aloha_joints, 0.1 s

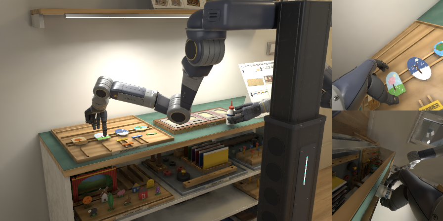R joints -41 -43 44 106 -72 59 5, 338 -176 878, 87 31 -38, -34 94 -1, 31, tips 15 21 124, 23 67 126, 7 68 125, -10 42 58, -21 41 53. L joints -3 38 57 83 -2 -83 -55, 520 414 885, 0 0 -100, -100 1 0, 86, tips 15 4 124, 24 -97 126, 7 -97 125, -10 -40 66, -21 -39 59. Torso joints 627. Base. Camera -711 851 1337, 82 -51 -28, -53 -85 -1
[-0.050, 0.669, 1.002, 1.452, -0.033, -1.443, -0.962, 0.89, 0.015, 0.004, 0.124, 0.024, -0.097, 0.126, 0.007, -0.097, 0.125, -0.010, -0.040, 0.066, -0.021, -0.039, 0.059, -0.713, -0.756, 0.759, 1.852, -1.259, 1.021, 0.094, 0.33, 0.015, 0.021, 0.124, 0.023, 0.067, 0.126, 0.007, 0.068, 0.125, -0.010, 0.042, 0.058, -0.021, 0.041, 0.053, 0.627, 0.000, 0.000, 0.000]

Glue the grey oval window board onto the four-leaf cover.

[-0.050, 0.669, 1.002, 1.452, -0.033, -1.443, -0.962, 0.90, 0.015, 0.004, 0.125, 0.024, -0.098, 0.125, 0.007, -0.097, 0.125, -0.010, -0.040, 0.066, -0.021, -0.039, 0.059, -0.714, -0.755, 0.760, 1.849, -1.258, 1.023, 0.092, 0.17, 0.015, 0.029, 0.123, 0.023, 0.065, 0.125, 0.006, 0.064, 0.124, -0.010, 0.042, 0.058, -0.021, 0.041, 0.053, 0.627, 0.000, 0.000, 0.000]
